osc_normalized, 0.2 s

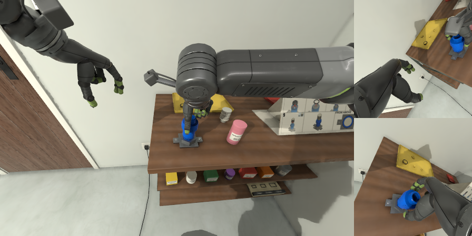R 528 -106 936, 0 0 -100, 90 -44 0, 67, tips 15 6 124, 24 87 125, 6 87 126, -10 40 66, -21 39 59. L 551 140 1035, 0 0 -100, -87 50 0, 70, tips 15 -5 125, 24 -89 126, 6 -90 125, -10 -40 66, -21 -39 59. Base. Head -8 22. Camera 228 -12 1195, 78 -12 -61, -13 -99 4

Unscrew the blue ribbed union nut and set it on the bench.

[-0.004, -0.003, -0.003, -0.001, -0.003, -0.255, -0.39, 0.000, 0.000, 0.000, 0.000, 0.000, 0.000, 0.000, 0.000, 0.000, 0.000, 0.000, 0.000, 0.000, 0.000, 0.000, 0.000, 0.000, 0.000, 0.000, 0.000, 0.000, -0.46, 0.000, 0.000, 0.000, 0.000, 0.000, 0.000, 0.000, 0.000, 0.000, 0.000, 0.000, 0.000, 0.000, 0.000, 0.000, 0.000, 0.000, 0.000, 0.000, 0.000]
